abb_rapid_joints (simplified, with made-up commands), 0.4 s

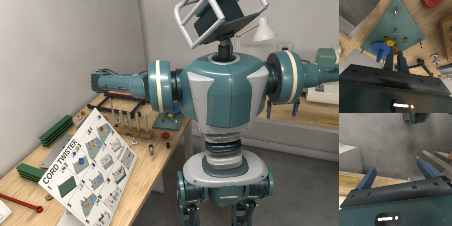R joints 71 88 -97 135 -110 72 -130, 273 -332 94, 0 0 -100, 0 100 0, 110. L joints 74 54 -98 128 47 -82 96, 403 205 103, 36 10 -93, -27 96 0, 12. Torso joints 426. Base. Camera -817 171 869, 84 2 -55, -3 -100 -7
T_ROB_R: MoveAbsJ [70.9,88.2,-97.0,135.3,-109.7,72.3,-129.7], v10, fine, tool0;
T_ROB_R: g_MoveTo 110.0;
T_ROB_L: MoveAbsJ [74.0,53.5,-97.5,127.9,47.3,-81.8,96.2], v10, fine, tool0;
T_ROB_L: g_MoveTo 11.7;
Set_torso [426.3];
Set_base [0.0,0.0,0.0];

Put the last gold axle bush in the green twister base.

T_ROB_L: MoveAbsJ [70.5,50.5,-99.1,128.4,42.8,-82.7,100.5], v80, fine, tool0;
T_ROB_L: g_MoveTo 9.5;
Set_base [0.2,-0.1,0.0];
